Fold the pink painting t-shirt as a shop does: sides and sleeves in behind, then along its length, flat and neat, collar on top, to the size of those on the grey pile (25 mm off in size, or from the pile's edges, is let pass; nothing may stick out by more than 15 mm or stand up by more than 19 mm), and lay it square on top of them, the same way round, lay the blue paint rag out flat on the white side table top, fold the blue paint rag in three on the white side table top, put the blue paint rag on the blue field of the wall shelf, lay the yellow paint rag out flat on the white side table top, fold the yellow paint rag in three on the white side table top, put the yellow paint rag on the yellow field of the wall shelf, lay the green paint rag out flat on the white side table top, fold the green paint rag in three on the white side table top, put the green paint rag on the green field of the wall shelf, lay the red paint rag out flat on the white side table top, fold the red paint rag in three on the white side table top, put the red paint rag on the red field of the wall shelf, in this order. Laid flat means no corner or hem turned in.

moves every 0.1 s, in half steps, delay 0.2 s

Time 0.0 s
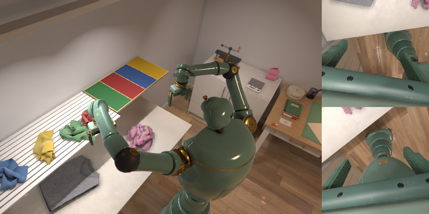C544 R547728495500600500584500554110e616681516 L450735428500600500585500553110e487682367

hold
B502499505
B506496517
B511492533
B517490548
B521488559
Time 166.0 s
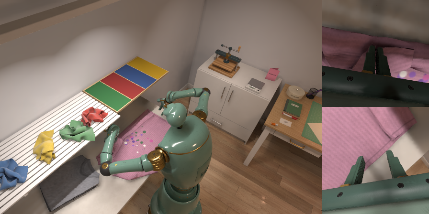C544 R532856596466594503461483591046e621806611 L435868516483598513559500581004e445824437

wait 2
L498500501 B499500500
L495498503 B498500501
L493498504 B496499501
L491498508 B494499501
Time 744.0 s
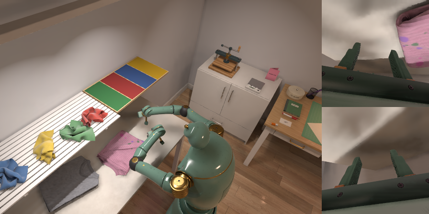C544 R487858585474581552411500455060e574812565 L513856532477586546410500456060e495816442

B494441569
B494443566
B494445564
B494448560
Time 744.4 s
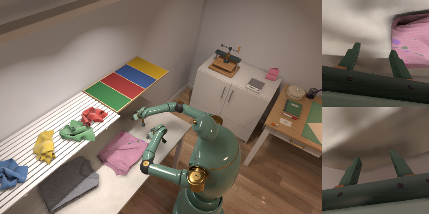C544 R476858577465581547420501439060e566812572 L512856530469586541420500440060e508816439

B495452556
B495457551
B495460547
B495465540
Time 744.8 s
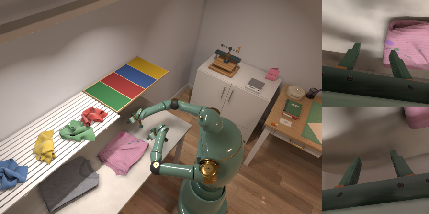C544 R467858569457581540433500426060e556812580 L510856528462586535432500427060e523816437

B496471534
B497477527
B497482520
B498489513
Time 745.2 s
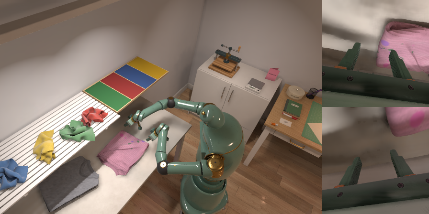C544 R462858562453581534442500419060e549812583 L510856527458586530441500419060e534816438

B499495506
hold
hold
hold
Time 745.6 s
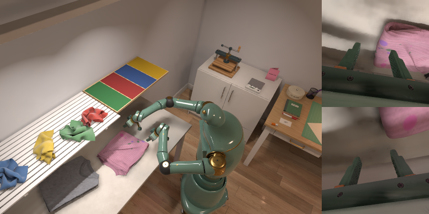C544 R461858560451581533445500417060e546812585 L510856527458586529444500417060e538816439

R498504497497498502500 L497506499497498502500
R492514491492494505503 L493516497492494505503
R485522488486490508500 L489526497486492508500
R483528487480488510494 L486534500482490509496
